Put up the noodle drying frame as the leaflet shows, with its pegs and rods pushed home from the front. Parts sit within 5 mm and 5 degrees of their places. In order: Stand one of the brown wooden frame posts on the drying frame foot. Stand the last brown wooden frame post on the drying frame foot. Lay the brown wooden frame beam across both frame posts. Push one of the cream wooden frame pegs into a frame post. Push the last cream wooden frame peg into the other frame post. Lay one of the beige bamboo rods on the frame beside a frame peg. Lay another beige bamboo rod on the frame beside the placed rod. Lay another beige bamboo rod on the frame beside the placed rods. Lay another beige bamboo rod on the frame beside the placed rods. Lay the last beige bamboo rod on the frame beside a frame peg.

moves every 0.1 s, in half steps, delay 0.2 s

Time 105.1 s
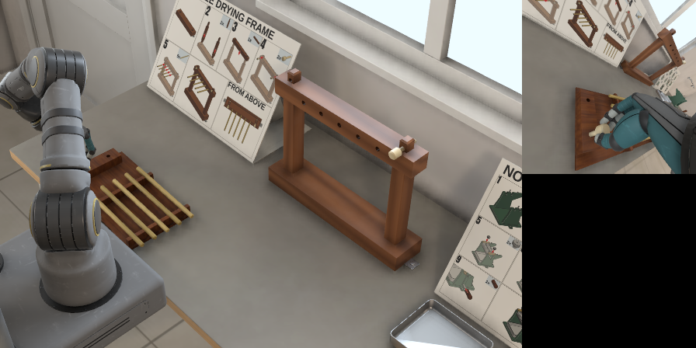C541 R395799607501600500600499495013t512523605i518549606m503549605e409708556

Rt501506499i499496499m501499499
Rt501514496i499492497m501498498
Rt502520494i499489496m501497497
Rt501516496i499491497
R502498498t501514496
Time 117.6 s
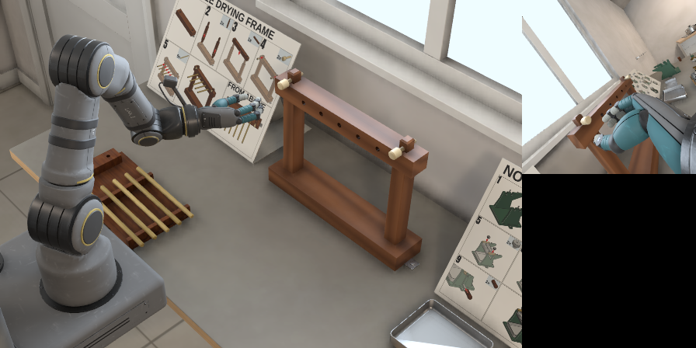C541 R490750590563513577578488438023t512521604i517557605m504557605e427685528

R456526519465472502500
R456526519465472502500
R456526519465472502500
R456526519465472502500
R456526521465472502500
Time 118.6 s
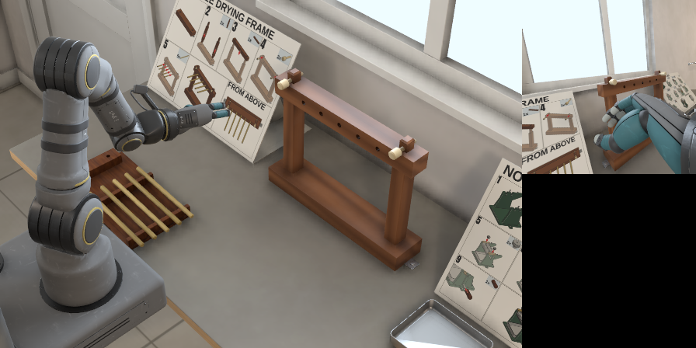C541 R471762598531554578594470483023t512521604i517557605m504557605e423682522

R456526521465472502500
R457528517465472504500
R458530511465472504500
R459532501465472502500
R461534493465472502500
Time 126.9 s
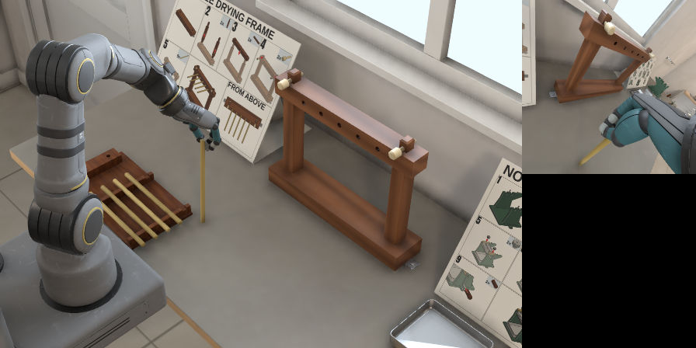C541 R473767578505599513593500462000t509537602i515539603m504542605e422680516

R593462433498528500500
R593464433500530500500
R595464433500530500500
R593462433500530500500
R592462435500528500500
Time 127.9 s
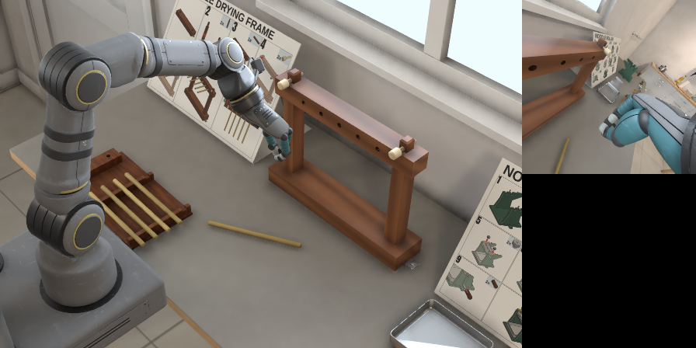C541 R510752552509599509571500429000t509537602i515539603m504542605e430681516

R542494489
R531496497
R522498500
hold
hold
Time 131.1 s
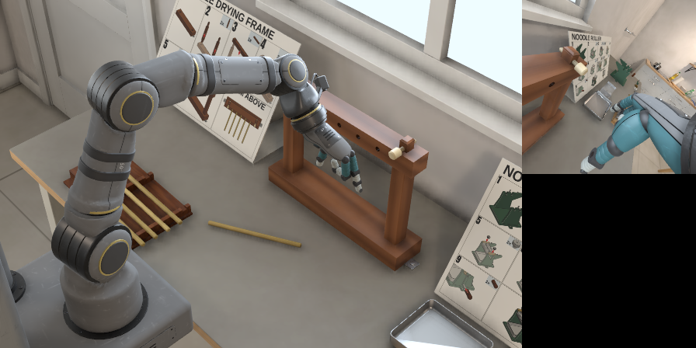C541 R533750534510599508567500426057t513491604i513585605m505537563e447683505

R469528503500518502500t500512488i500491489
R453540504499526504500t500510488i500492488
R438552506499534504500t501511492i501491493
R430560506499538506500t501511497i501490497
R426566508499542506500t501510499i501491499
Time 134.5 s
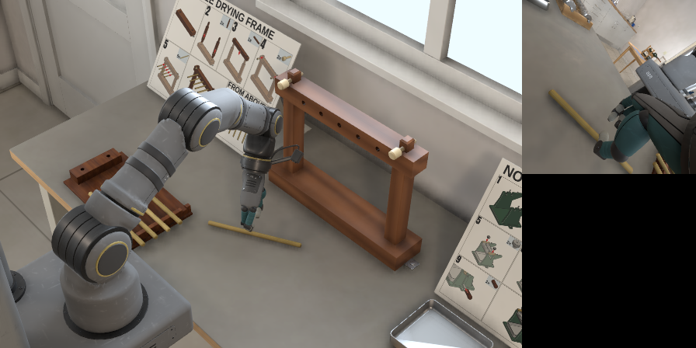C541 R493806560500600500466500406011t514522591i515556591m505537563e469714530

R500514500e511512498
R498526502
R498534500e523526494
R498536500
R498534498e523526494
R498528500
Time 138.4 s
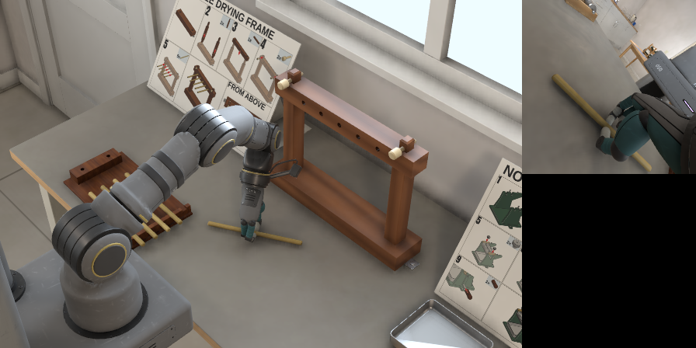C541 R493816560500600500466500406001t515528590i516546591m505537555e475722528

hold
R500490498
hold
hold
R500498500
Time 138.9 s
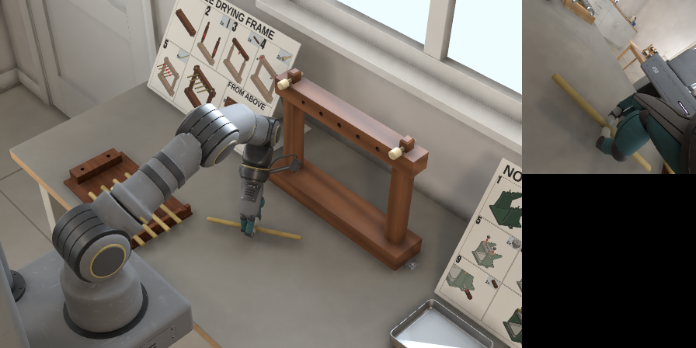C541 R493813560500600500466500406001t515528590i516546591m505537555e476720527

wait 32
R498496498e505502493
R496492497
R493486493e509492483
R491478490
R493470485500498500500
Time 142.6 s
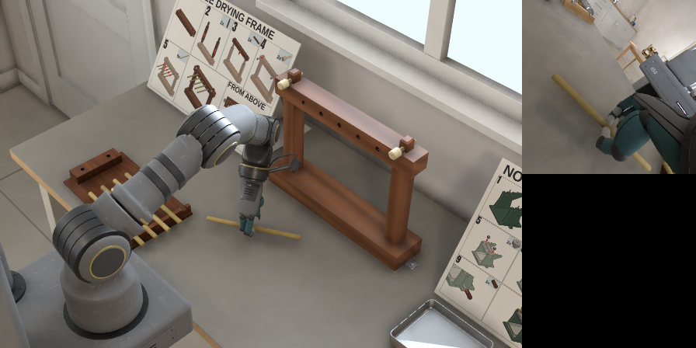C541 R492812560500600500466500406001t515528590i516546591m505537555e476720525

R495462481500494500500
R502452476500486500500
R509448471500480502500
R514444466500474502500
R518442465500470502500
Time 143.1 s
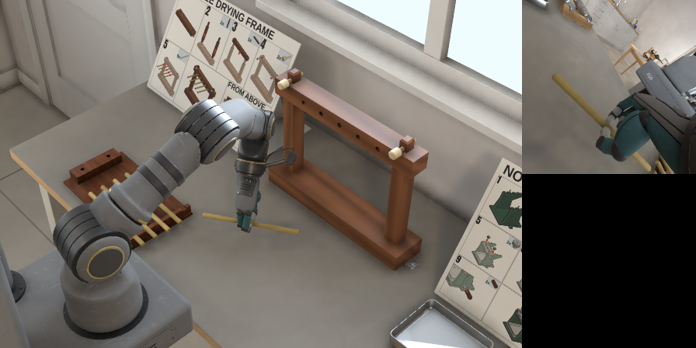C541 R491804556500600500472500404001t515528590i516546591m505537555e476712521

R521440463500466500500
R525438464498466500500
R525438462498466500500
R523436459498466500500
R524438457500464500500
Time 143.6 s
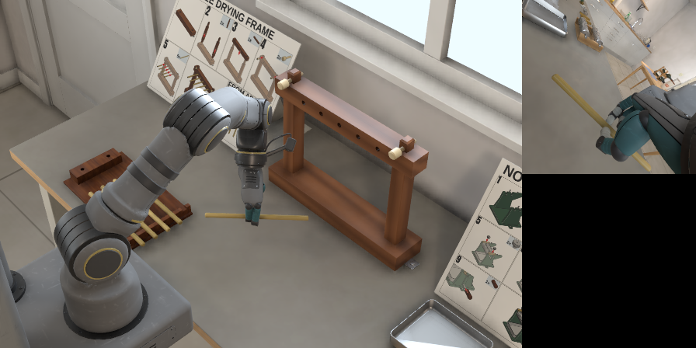C541 R495792549500600500493500400001t515528590i516546591m505537555e472702514

R524438457500464502500
R529440460500466502500
R533440463498466502500
R543442465498466500500
R549442466498464500500
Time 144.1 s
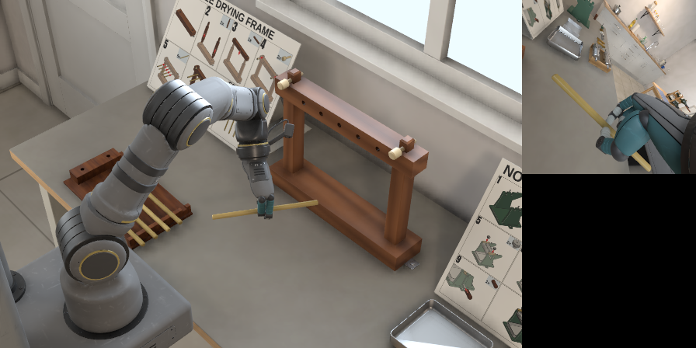C541 R500779540499600500518500402001t515528590i516546591m505537555e465692505

R556442467500466500500
R562442468500466500500
R568442471500466500500
R570442471500466500500
R570442473500466500500
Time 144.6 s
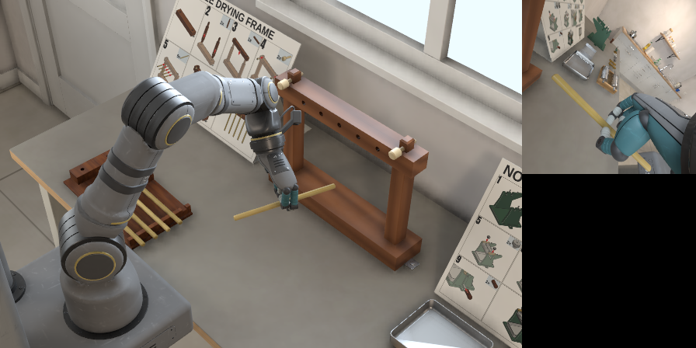C541 R511768534499600500541500409001t515528590i516546591m505537555e459686498

R570444473500466500500
R565450479500470500500
R559458486500474500500
R549466498500482498500
R539474507
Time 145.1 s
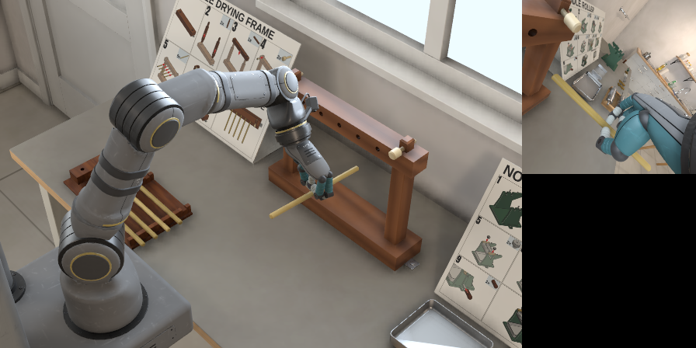C541 R525757529499600499561500420001t515528590i516546591m505537555e457684494

R530480513500494498500
R524486516500498500500
R516490515
R510494512
hold
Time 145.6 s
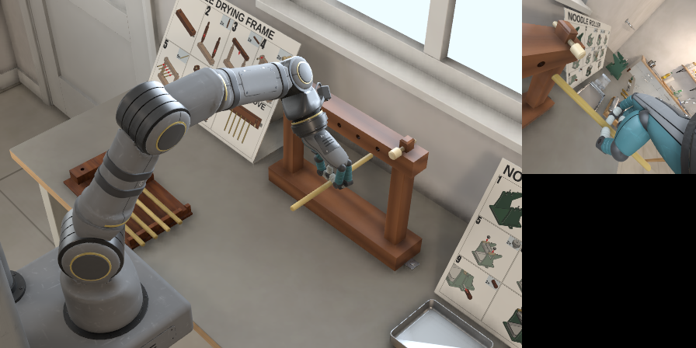C541 R531753531499600499564500424001t515528590i516546591m505537555e460686495

R504498503
R502500500
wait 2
R502500502
R503500505
R505500509
R507500509
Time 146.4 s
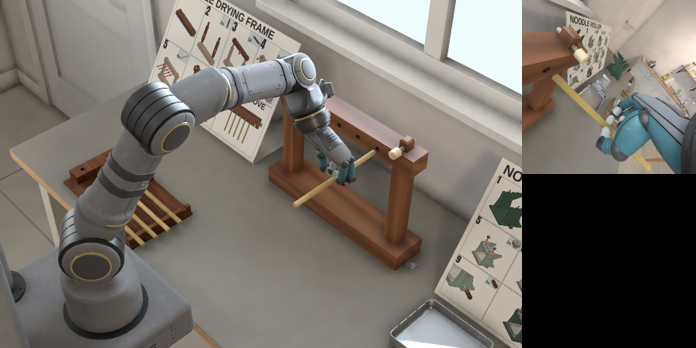C541 R532753532499600499564500424001t515528590i516546591m505537555e461687496

R507500509
hold
hold
R502498502
hold
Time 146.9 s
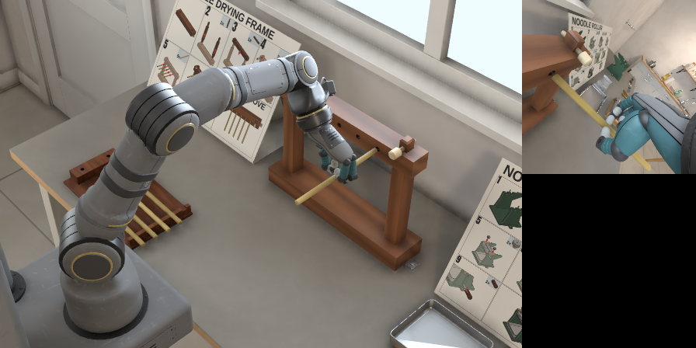C541 R533753534499600499564500423001t515528590i516546591m505537555e462688496

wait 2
R502500500
R504500501
R506500501
R506500503
R508500503
R507500505
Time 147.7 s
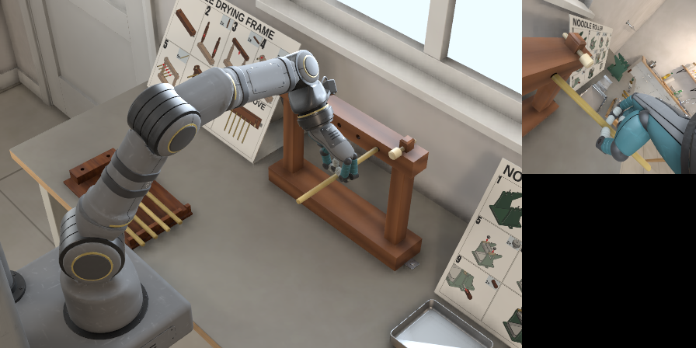C541 R534753534499600499564500423001t515528590i516546591m505537555e463688497

R507500505
R507498505
R505498505
R505500505
hold
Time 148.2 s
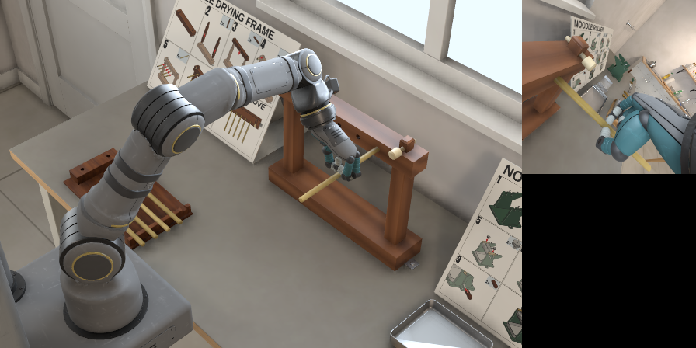C541 R535753535499600499564500423001t515528590i516546591m505537555e464689497

hold
R502498500
hold
hold
hold
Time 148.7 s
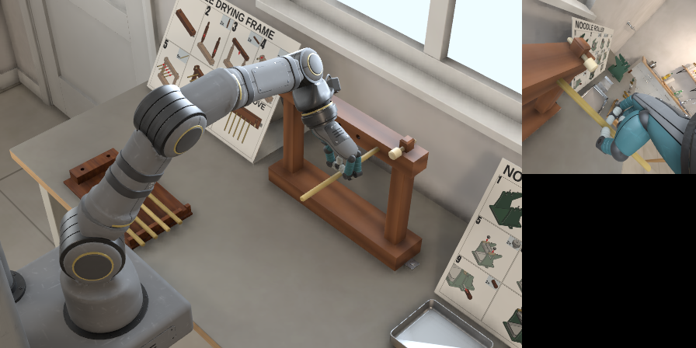C541 R535753536499600499564500423001t515528590i516546591m505537555e465689498

R502500500
R506500503
R507500507
R510500510
R512500510
R514500511
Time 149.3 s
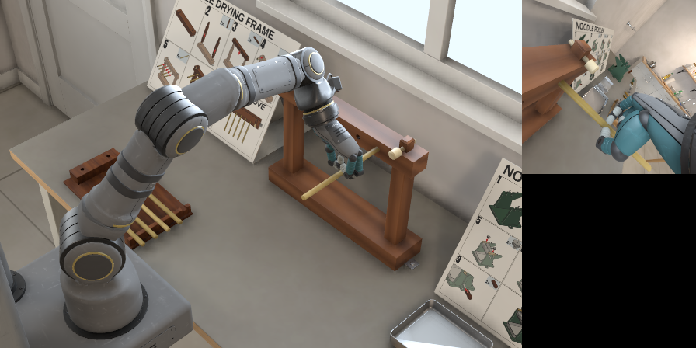C541 R536753537499600499564500424001t515528590i516546591m505537555e466690498

R514500511
R516500511
R514500511
R513498508
R511500508
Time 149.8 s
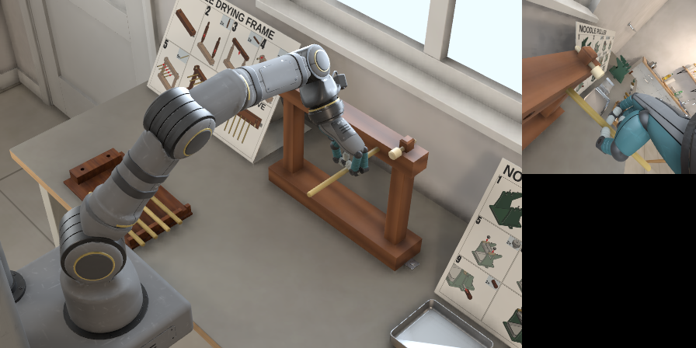C541 R539753539499600499564500423001t515528590i516546591m505537555e468693500

hold
R505500505
R503498505
R503498505
hold
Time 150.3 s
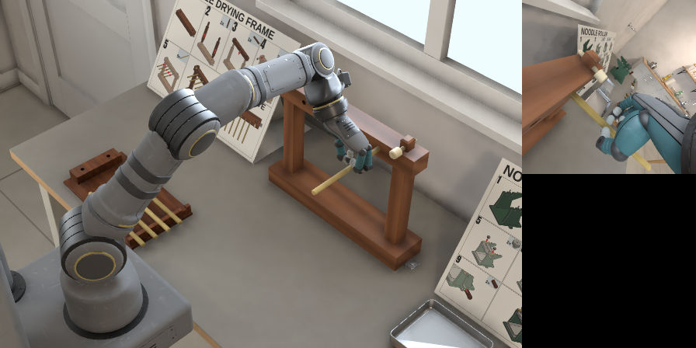C541 R540753540499600499564500423001t515528590i516546591m505537555e470694501

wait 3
R502500500
hold
R504500501
R506498503
hold
hold
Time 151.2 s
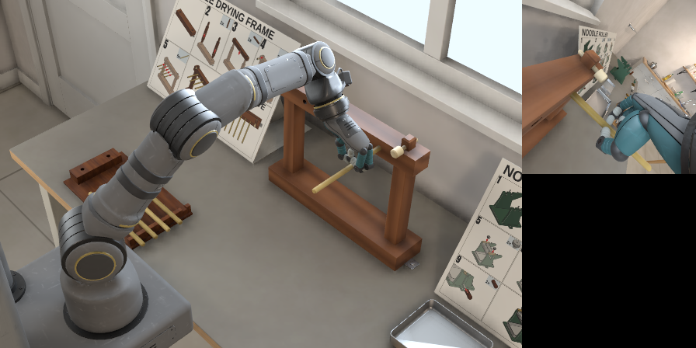C541 R541753541499600499564500424001t515528590i516546591m505537555e470695502

hold
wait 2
R504500503
R506498503
hold
hold
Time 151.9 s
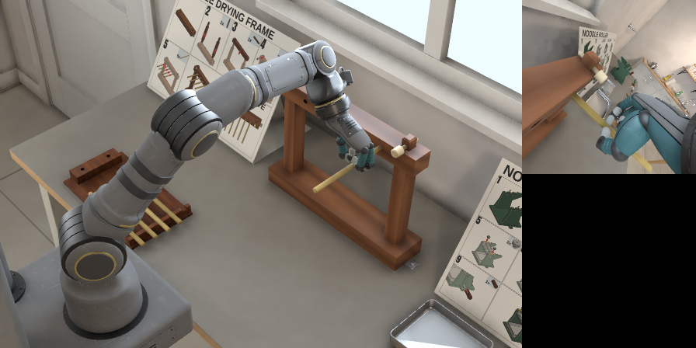C541 R541752541499600500564500424001t515528590i516546591m505537555e471695502

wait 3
R500500500
R498500498
R496502497
R497502495
R497502495
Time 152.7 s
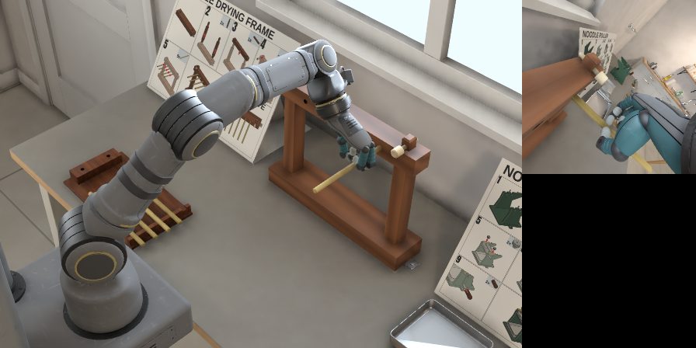C541 R542752541499600499564500424001t515528590i516546591m505537555e471695502

R497500495
hold
hold
hold
Rt500503500m500501499
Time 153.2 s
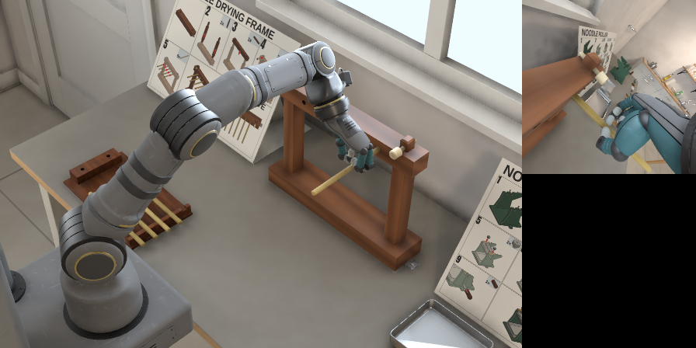C541 R541752540499600500564500423001t515528590i516546591m505537555e470694501

Rt500501500i500499500m500500499
Rt500499500i500501500m500499500
Rm500499501
Rt500498500i500502500
Rt500497500i500503500
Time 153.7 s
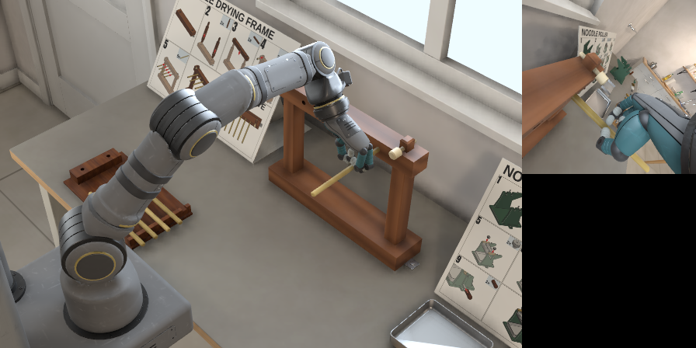C541 R541752540499600499564500423002t514527590i516547592m505536555e470694501

Rt500494501i499508500m500500501
Rt500496500m500500504
Rt500498500m500500505
Ri499502500m500500505
Ri499501500
Rm500501502
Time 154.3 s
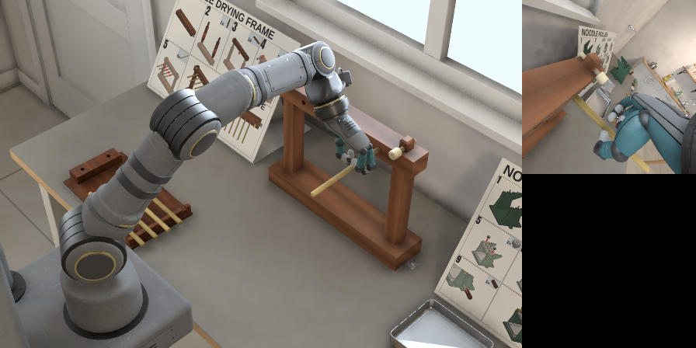C541 R541753540499600499564500423010t514523590i515555592m505536559e470694501

hold
hold
R500494498m500500501
R500486500
R500474500
R500468500
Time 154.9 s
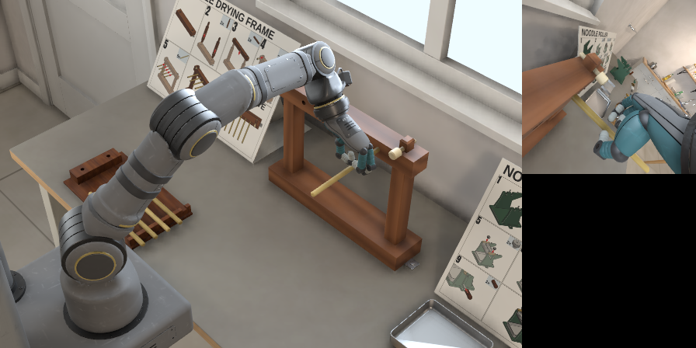C541 R541752540499600499564500424011t514523590i514556592m505537562e470694501

R500468500
R500474498
hold
hold
hold
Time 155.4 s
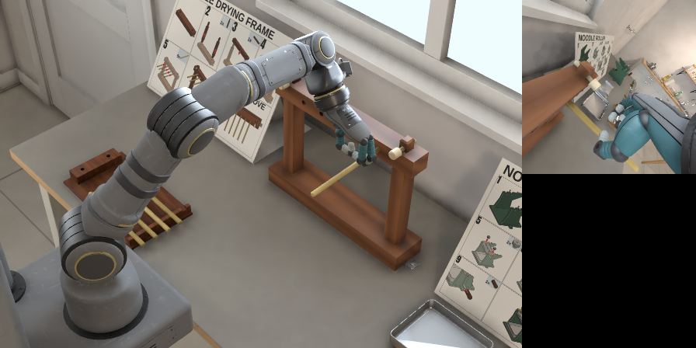C541 R541746540499600500564500424011t514523590i514556592m505536562e469693501

hold
R491498503500498500500
R483498507500492502500
R463498514499484504500
R447500523499478506500
R427506534501470508500
R413512544500464510500
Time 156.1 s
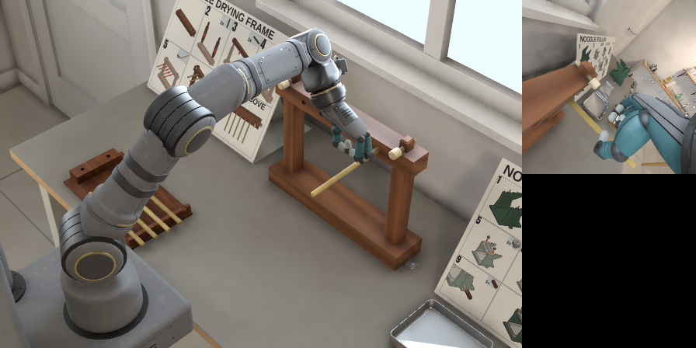C541 R537746542498600499568501427011t514523590i514556592m505537562e466691500

R406522553502460511500
R401530556502460511500e467478490
R396536559502460511500
R397540557500460512500
R396540559500458512500
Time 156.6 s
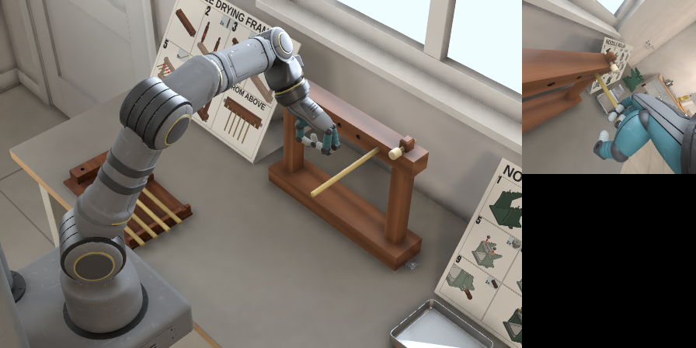C541 R519750551493600499584506446011t514523590i514556592m505537562e458686498

R398540560500458512500
R398538562502458513500
R398536560502458513500
R398536562502458513500
R400538560502458511500
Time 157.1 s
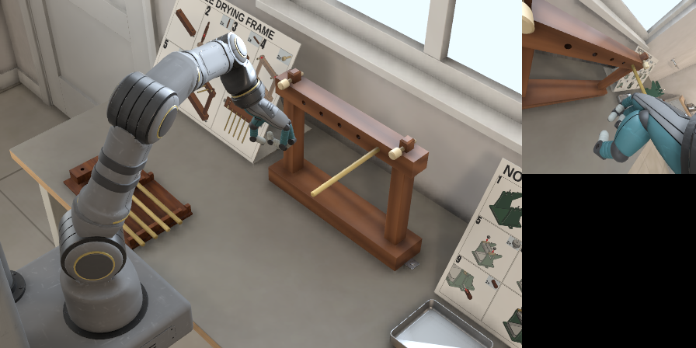C541 R498758564486599495595513473011t514523590i514556592m505537562e454684500

R403542558502460511500
R403546554502460511500
R407552547502460513500
R410558539500458512500
R415564532502458513500
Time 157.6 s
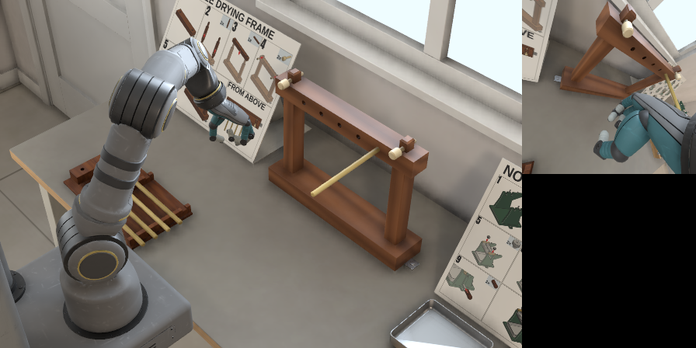C541 R478766576480598492598520501011t514523590i514556592m505537562e456686505

R418570527502458511500
R421570521502458511500
R422570519502458511500
R422570517502458513500
R422572515502458513500
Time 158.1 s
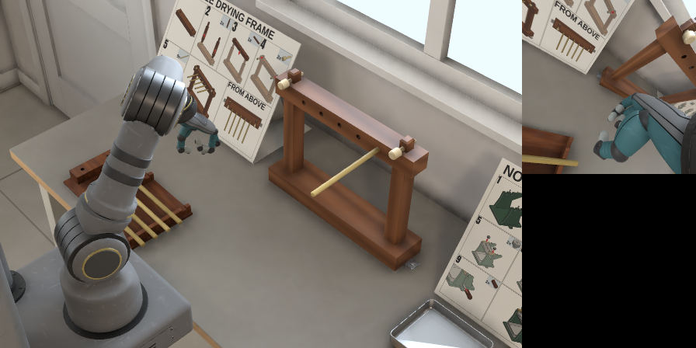C541 R460780582477596485592527530011t514523590i514556592m505537562e459690511

R429570514500462510500
R435570513501466508500
R446564509501474506500
R457560503501482506500
R470552497501490504500
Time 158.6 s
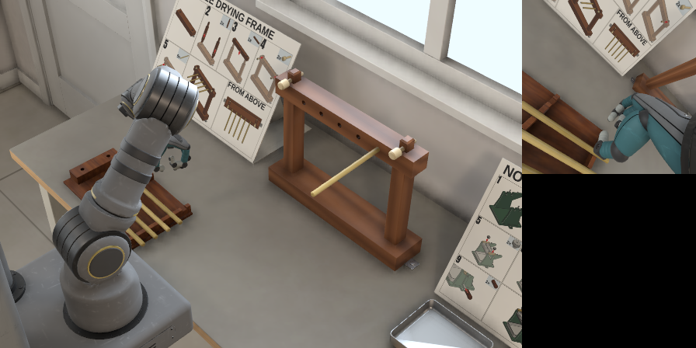C541 R445794585475594479578533553011t514523590i514556592m505537562e462697520

R481544493
R489532494502498500500
R493522495
hold
R500506498
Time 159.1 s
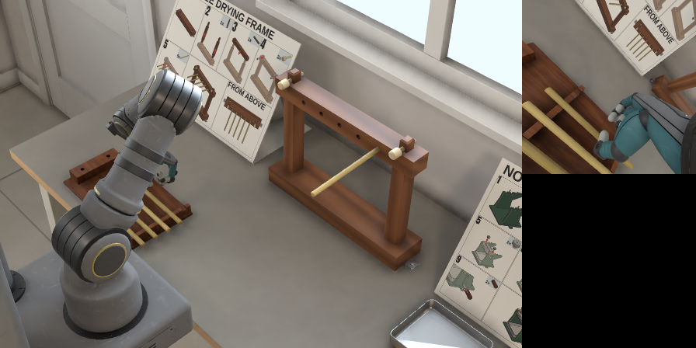C541 R440804585474594478574534558011t514523590i514556592m505537562e462701524

hold
hold
hold
R500502498
R498506498
R496516497
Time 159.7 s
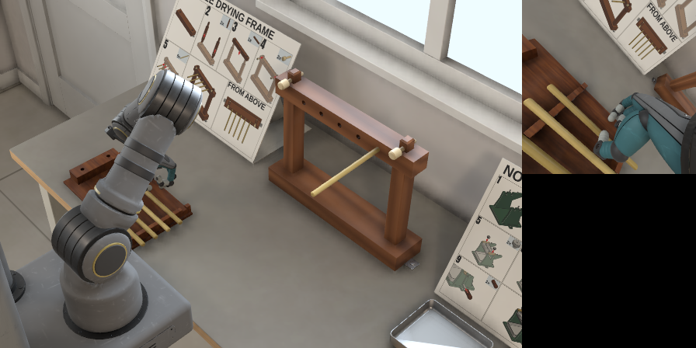C541 R439805584474594478574534558011t514523590i514556592m505537562e462701525

R496522497
R497526495
R497524495
R497518495
R496514497
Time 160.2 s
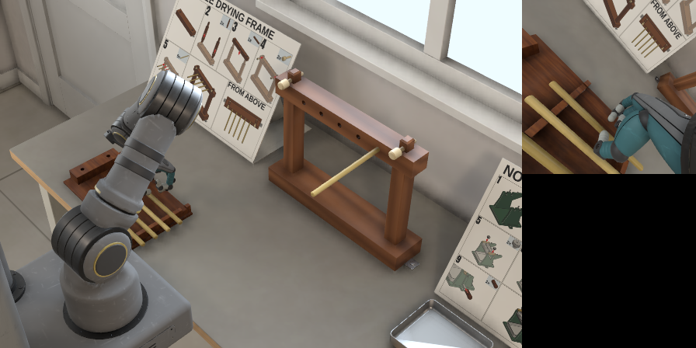C541 R439809584474594478574534558011t514523590i514556592m505537562e462703527

R498510498
R499508496
hold
R500502498
hold
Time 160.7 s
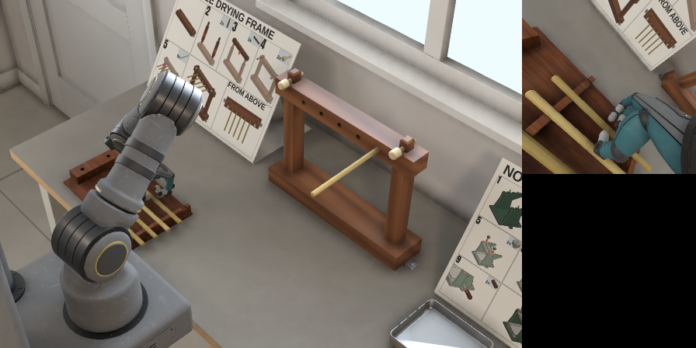C541 R438812583474594478574534558011t514523590i514556592m505537562e462704528

hold
Rt500505500i500495500
hold
Ri500495500
Ri500495500
Ri501495500
